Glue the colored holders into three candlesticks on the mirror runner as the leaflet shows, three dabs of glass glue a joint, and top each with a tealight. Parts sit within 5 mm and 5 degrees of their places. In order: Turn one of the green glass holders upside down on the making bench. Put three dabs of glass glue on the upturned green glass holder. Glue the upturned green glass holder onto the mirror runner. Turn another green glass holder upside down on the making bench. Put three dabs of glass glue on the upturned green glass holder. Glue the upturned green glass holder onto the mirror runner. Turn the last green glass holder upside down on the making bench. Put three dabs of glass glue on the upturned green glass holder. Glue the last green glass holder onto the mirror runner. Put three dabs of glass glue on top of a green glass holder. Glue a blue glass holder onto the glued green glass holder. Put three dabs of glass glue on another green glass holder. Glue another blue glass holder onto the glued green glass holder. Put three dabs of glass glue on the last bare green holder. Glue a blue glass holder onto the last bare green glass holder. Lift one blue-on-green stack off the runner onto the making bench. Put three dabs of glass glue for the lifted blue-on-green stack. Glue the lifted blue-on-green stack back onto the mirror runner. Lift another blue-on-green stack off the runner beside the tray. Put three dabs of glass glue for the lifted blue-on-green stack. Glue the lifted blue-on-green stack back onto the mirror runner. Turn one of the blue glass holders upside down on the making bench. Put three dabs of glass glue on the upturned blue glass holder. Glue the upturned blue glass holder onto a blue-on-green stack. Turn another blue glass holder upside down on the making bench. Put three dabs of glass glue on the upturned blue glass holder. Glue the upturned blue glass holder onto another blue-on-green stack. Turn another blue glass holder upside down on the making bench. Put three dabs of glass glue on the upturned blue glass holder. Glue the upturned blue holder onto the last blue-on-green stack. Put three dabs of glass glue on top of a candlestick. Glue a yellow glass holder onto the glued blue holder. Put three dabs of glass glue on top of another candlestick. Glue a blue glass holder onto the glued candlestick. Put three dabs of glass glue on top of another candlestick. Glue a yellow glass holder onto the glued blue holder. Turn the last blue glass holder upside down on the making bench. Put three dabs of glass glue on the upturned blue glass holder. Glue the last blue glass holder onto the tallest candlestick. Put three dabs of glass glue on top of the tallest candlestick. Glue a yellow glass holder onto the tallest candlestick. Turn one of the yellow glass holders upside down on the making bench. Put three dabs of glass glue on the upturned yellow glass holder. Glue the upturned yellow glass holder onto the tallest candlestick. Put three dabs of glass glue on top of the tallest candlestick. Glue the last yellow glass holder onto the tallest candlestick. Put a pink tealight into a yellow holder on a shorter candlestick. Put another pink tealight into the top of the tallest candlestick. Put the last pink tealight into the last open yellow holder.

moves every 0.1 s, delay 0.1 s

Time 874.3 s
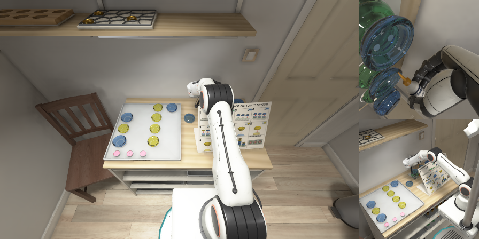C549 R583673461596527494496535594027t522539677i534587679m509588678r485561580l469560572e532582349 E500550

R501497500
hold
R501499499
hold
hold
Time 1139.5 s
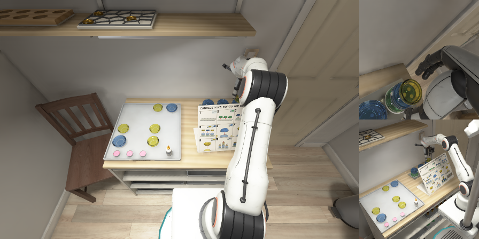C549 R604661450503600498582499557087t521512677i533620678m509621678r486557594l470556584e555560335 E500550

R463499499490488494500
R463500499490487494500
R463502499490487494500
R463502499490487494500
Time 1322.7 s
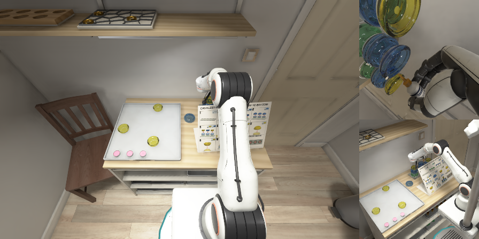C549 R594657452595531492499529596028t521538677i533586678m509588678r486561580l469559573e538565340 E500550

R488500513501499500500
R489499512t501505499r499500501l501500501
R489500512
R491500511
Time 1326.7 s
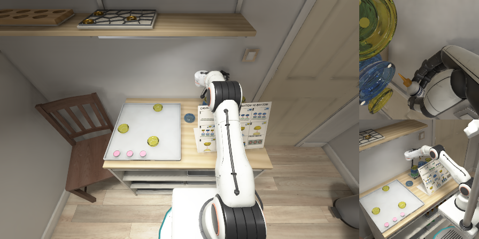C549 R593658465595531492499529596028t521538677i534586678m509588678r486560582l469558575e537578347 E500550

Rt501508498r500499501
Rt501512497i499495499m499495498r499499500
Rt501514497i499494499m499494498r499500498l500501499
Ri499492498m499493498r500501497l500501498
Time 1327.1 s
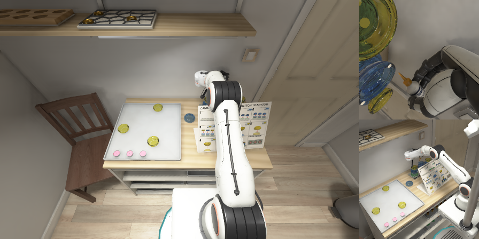C549 R593658465595531492499529596027t522539677i534587678m509588678r486560583l469558575e537578347 E500550

hold
Rr500501498
hold
hold
R499499497
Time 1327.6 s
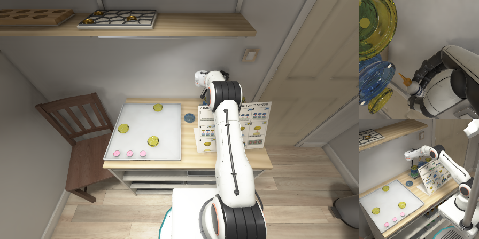C549 R593658465595531492499529596027t522539677i534586678m508587678r486561580l469559573e537578347 E500550

R497500497
R497501497
R498502498
R499501498
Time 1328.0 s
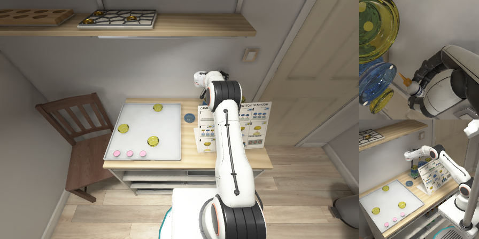C549 R592659464595531492499529596027t522539677i534586678m508587678r486561580l469559573e537577347 E500550

R499500498
hold
hold
R501499499
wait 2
Rt500514497l500500499
hold
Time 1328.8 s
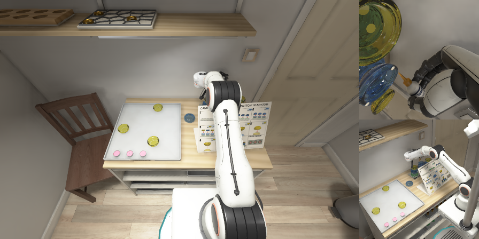C549 R592659464595531492499529596027t522539677i534586678m508587678r486561580l469559573e537577347 E500550

hold
R499500499
R498501498
hold
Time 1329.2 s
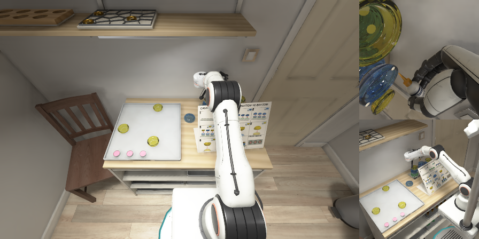C549 R591660464595531492499529596027t521539677i534586678m508587678r486561579l468559572e536577347 E500550

R500499499
hold
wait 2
R501496499t500511497i499494498m500495497
R501492499t499510498i499495498m500496498
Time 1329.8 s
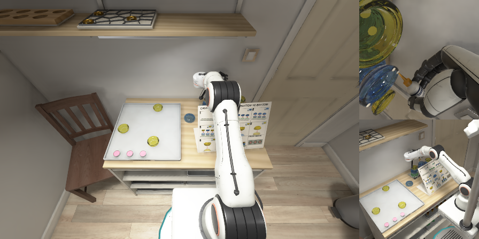C549 R591660464595531492499529596027t521539677i534586678m508587678r486561579l468559572e536577347 E500550

R500485499t499509498
R499481499500500500500t500508498i500496499m500497499
R494479497498499499500l501500501
R488482495495498498500t501507499r500500501
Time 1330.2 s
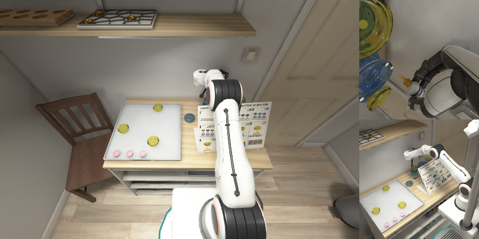C549 R591654464595531492499529596027t521538677i534586678m508588678r486561579l468559572e536575346 E500550

R478486493492497496500i499497499l501500502
R470493490489496495500r500499502
R465497488487494494500l501499502
R463499486486493494500r500499501
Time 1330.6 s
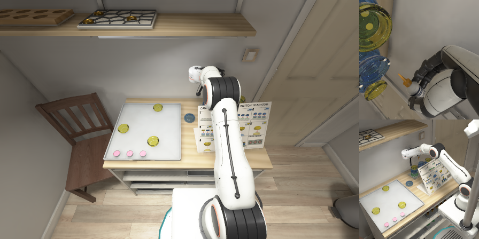C549 R582649462597525494496540592028t521538677i534586678m509588678r486561581l469559573e532571344 E500550

R464501485485494494500r500500501
R464501484485494493500
R465501484485494493500
R465501483485494494500
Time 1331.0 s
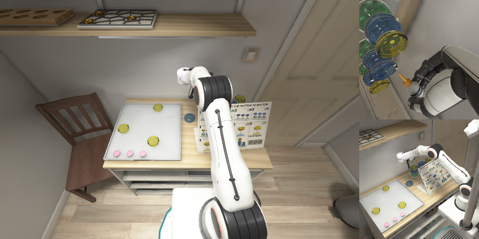C549 R566649456599515500491559580028t521538677i534586678m509588678r486560583l469558575e525569341 E500550

R466502482485493494500
R469502481486493493500
R470503480486494493500
R470504479485494493500
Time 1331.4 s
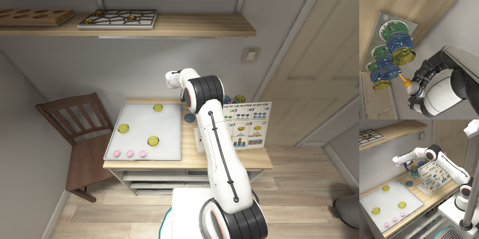C549 R551649450599505510490576564028t521538677i534586678m509588678r486560583l469558575e518568339 E500550

R472504478486494492500
R472505475486494492500
R474505475486494492500
R476505476487494492500
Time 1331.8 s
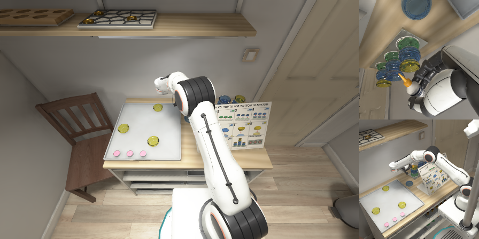C549 R538651441598497520494589544028t521538677i534586678m509588678r486560583l469558575e511567336 E500550

R478505476487494492500
R477505474486493492500
R478504474487493491500
R478504474487493491500
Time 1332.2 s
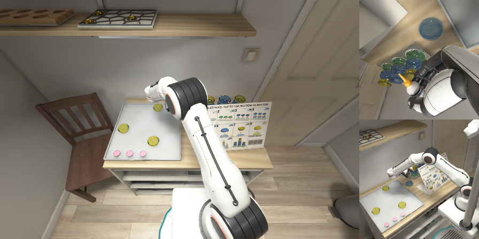C549 R527653431594490533502597524028t521538677i534586678m509588678r486560583l469558575e505566332 E500550

R480505474487494491500m500497499r500499501l501500501
R482504474488494491500
R483504474488493490500
R483504473488493490500
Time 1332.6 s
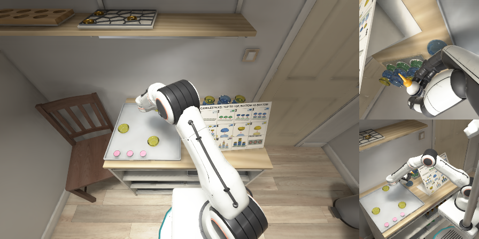C549 R517655421588485546513599506028t521538677i534586678m509588678r486559583l470558575e499565328 E500550

R484504474488493490500
R485505475488493490500
R486505475489493490500
R486504475489493490500
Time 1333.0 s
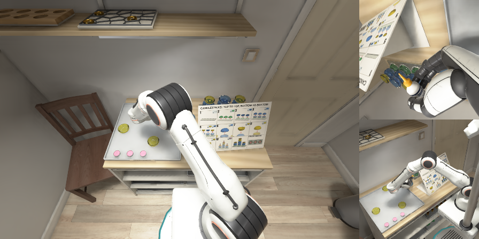C549 R509657410579482559529595490028t521538677i534586678m509588678r486559584l470558576e493565323 E500550

R487503475488493490500
R488503476488493490500
R490503476489493490500
R490504476489493490500
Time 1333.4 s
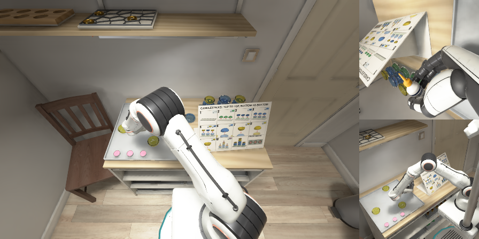C549 R502659400568483572545586478028t521538677i534586678m509588678r486559584l470558576e489565318 E500550

R491505476488493490500
R491505477488493490500
R491505478489492491500
R492506477489492491500
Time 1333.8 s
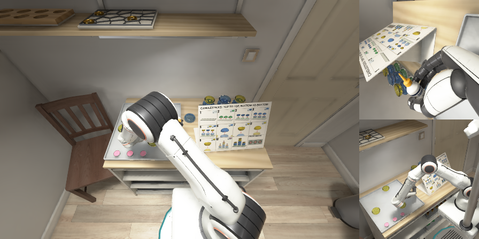C549 R497662391556488582561573469028t521538677i534586678m509588678r486559584l470558576e484564313 E500550

R493506477488493490500
R493505478488493490500
R493505478488492490500
R495507478488492490500
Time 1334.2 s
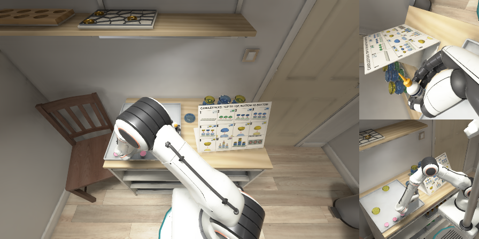C549 R492665382544496590574558466028t521538677i534586678m509588678r486559584l470558576e481564308 E500550

R496507479488493491500
R496507480488493491500
R496507481488493490500
R496507480488493490500
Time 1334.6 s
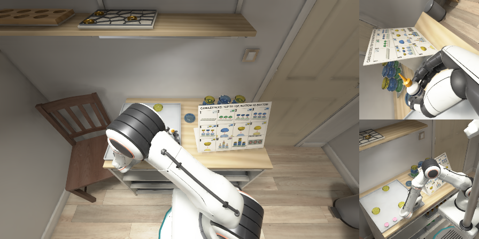C549 R489669373533508594586539467028t521538677i534586678m509588678r486559584l470558576e478563302 E500550

R496507481488493491500
R497507480488492490500
R499507480488492490500t502507499
R500508480488493491500
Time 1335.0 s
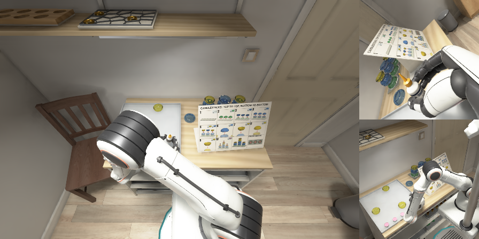C549 R486674364524521595594520472028t521538677i534586678m509588678r486559584l470558576e475563296 E500550

R500509482488494491500
R501511485490495492500
R502513489493496494500
R501515494496497497500
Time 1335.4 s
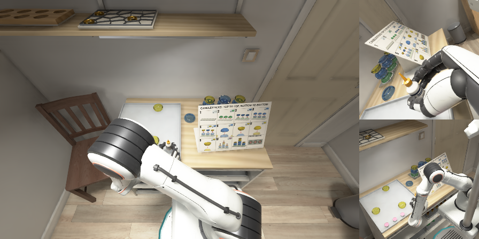C549 R486679356519535592598502479028t522538677i534586678m509588678r486559584l470558576e473563292 E500550

R501517498498499499500
R501517500499500500500
R501515501
R501513501
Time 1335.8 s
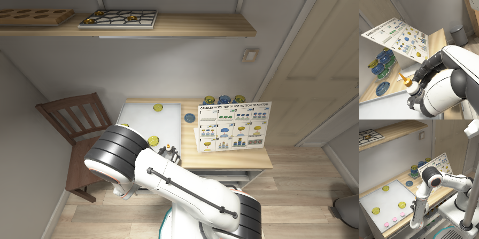C549 R486686355517537591598498482028t522538677i534586678m509588678r486559584l470558576e469568292 E500550

R501508500
R501504500
hold
hold
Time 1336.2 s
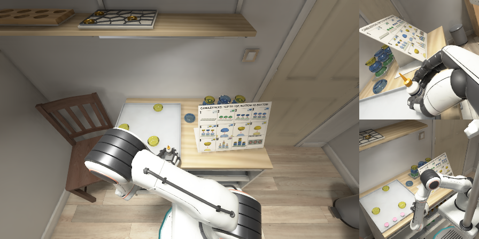C549 R486690355517537591598498482028t522538677i534586678m509588678r486559584l470558576e467572293 E500550

hold
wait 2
R501500500
Rt500507498
hold
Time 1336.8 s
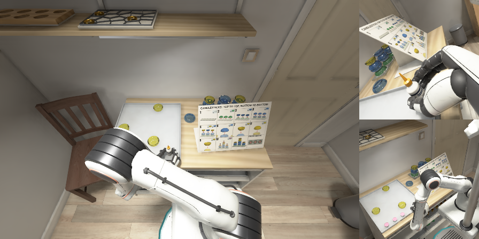C549 R486691355517538591598498482028t522538677i534586678m509588678r486559584l470558576e467572293 E500550

hold
R501500500
R501501500
R501502499
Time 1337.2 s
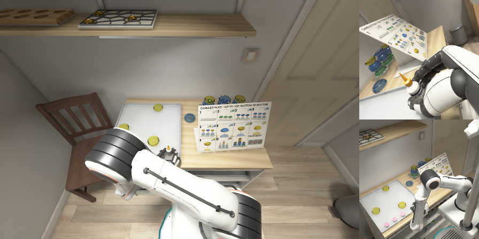C549 R486691355517538591598498482027t521538677i534586678m509588678r486559584l470558576e467572293 E500550

R500502499
R500502500
R501502500
R501499500
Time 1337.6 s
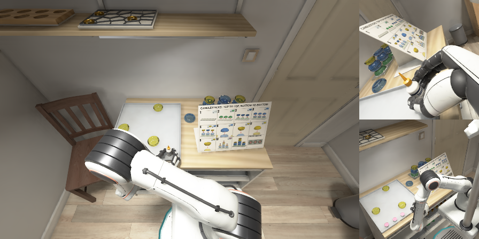C549 R486692355517538591598498482027t522539677i534587678m509588678r486559584l470558576e467573293 E500550

hold
hold
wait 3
Rt500505499i500497499m500498499
Rt500502500i500499500m500499500
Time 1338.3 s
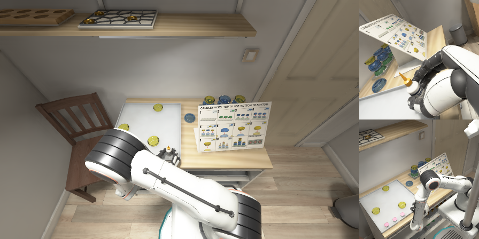C549 R486692355517538591598498482027t522538677i534587678m509588678r486559584l470558576e467573293 E500550

Rt500499500i500501500m500501500
Rt500499500i500502500
Rt500498500i500502500m500502500
Rt500498500i500503500m500503500
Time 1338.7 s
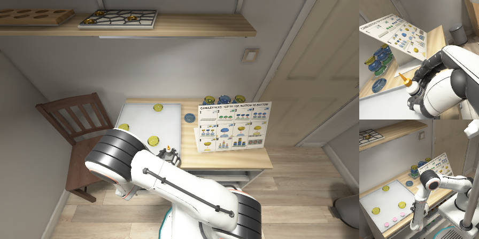C549 R486692355517538591598498482030t522537677i534588678m509589678r486559584l470558576e467573293 E500550

Rt500495500i500507500m500507500r500499502l500499501
Rt500491500i500513500m500512500r500499503l500499502
Rt500487500i500517500m500516500l500499502
Ri500513500m500513500r500500503l500499502
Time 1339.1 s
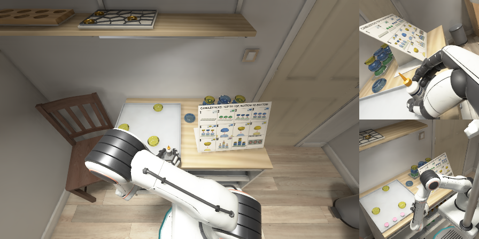C549 R486692355517538591598498482043t522532677i534596678m509597678r486558585l469557577e467573293 E500550

Rt500496500r500500503l500500502
Rr500500503l500500502
Ri500501500r500500503l501500502
Rr500500503l500500502
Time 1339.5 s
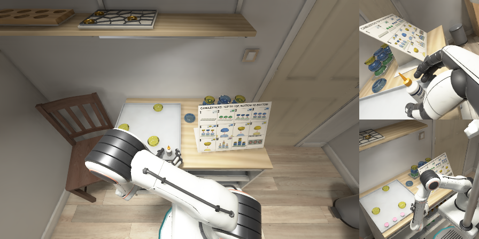C549 R486692355517538591598498482065t521523677i534609678m509610678r486558590l469556580e467573293 E500550

Rr500500503l500500502
Rl500500502
Rr500499502l501500502
Rl501500502
Rl500499502
Rl500499501
hold
Rt500498500i500503500m500502500
R501497497t500492500i500508500m500508500
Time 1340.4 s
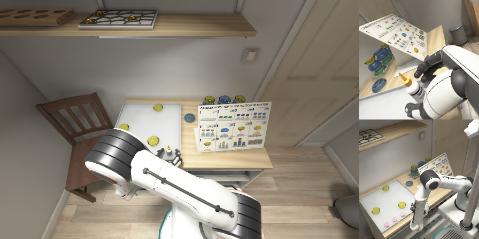C549 R486692355517538591598498482065t521523677i534609678m509610678r486557594l470555584e467573293 E500550

R500495493t500487500i500513500m500513500
R498491487t500486500i500513500m500513500
R497487482
R497485479500501501500m500504500
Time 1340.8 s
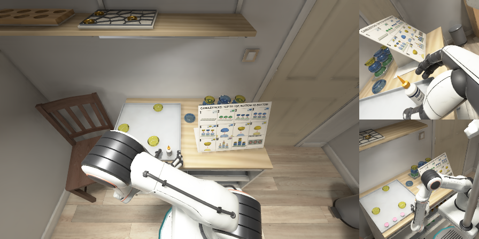C549 R485689351517538591598498482093t521509677i534624678m509624678r486557594l470555584e467571290 E500550

R497485480501502502500
R496487484503505503500
R495490490505509505500
R494492496506511507500
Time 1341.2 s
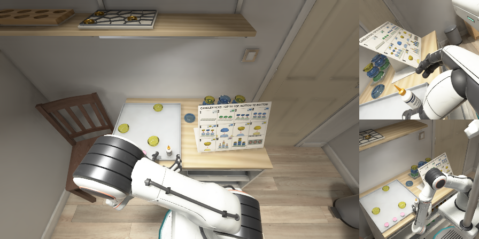C549 R483683343521536591597502477098t521507677i534626678m509626678r486557594l470555584e469565284 E500550

R494493500507513509500
R493494502507514510500
R493495502507513509500
R493495502507513509500
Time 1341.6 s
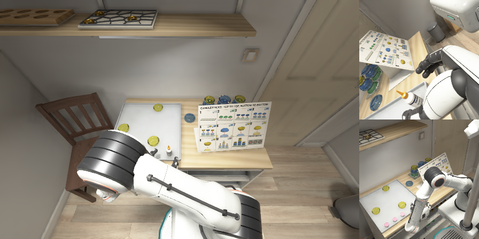C549 R481680343534531589590518459098t521507677i534626678m509626678r486557594l470555584e470565286 E500550

R494494501507514509500
R493494502507513509500
R493495501507513509500
R492495501507514509500
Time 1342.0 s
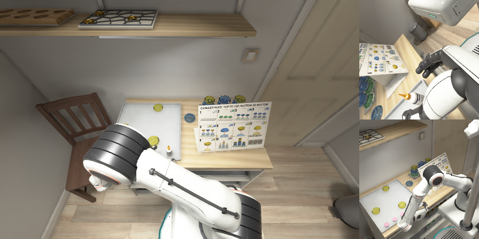C549 R478677343548527584576534445098t521507677i534626678m509626678r486557594l470555584e471565290 E500550

R492494501507514509500
R492493502507514509500
R492493503506513508500
R492494504506513508500
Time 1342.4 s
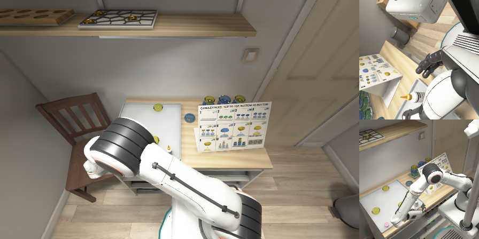C549 R475675343562526574557550435098t521507677i534626678m509626678r486557594l470555584e473564294 E500550

R492494504507514509500
R492493506507514509500
R491493507507513509500
R491493508507513509500
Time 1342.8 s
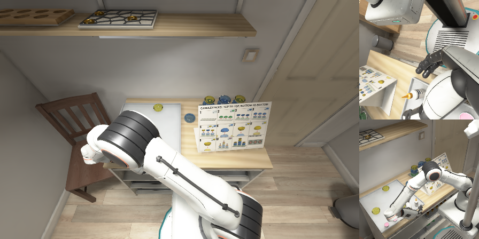C549 R471672345573527562536563431098t521507677i534626678m509626678r486557594l470555584e475564298 E500550

R492493509507513509500
R494492511507513509500
R494492513507513509500
R495493516508512509500
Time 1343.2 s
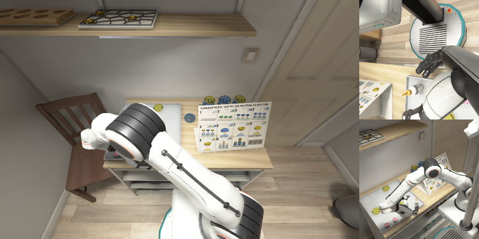C549 R468669348581531550513573433098t521507677i534626678m509626678r486557594l470555584e478562302 E500550

R496494518509512509500
R497493519509512510500
R498493521510511510500
R500493523511510510500
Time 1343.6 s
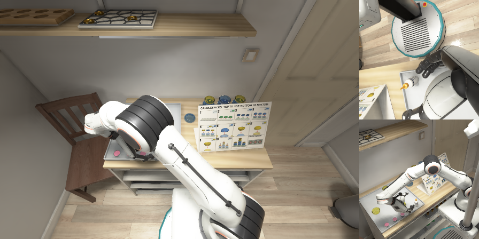C549 R466667356585537538490582444098t521507677i534626678m509626678r486557594l470555584e483560306 E500550

R502494525511509509500
R504495526511509510500
R506497527512508510500
R509497527513507509500
